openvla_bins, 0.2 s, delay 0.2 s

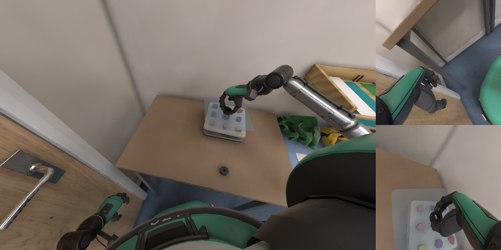R 176 -70 553, -3 63 77, -67 -59 46, 27, tips 15 26 124, 23 66 125, 6 69 126, -10 43 56, -22 41 51. L -303 392 585, -3 63 78, -21 76 -62, 40, tips 15 -19 125, 21 -74 125, 4 -74 125, -12 -75 122, -27 -77 109. Base. Camera 1352, 2 -63 -78

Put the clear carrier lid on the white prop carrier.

134 123 140 128 135 136 33 128 127 129 129 129 128 128 129 129 128 128 128 128 128 128 128 128 128 128 128 128 107 128 128 128 128 128 128 128 128 128 128 128 128 128 128 128 128 128 128
